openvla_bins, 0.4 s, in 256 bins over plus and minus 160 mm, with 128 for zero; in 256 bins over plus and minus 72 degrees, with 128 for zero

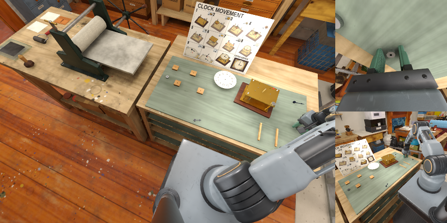R 680 84 744, 0 44 90, -60 -72 35, 34. Base. Camera 729, 0 -44 -90

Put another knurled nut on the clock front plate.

128 128 128 128 128 128 1 128 128 128
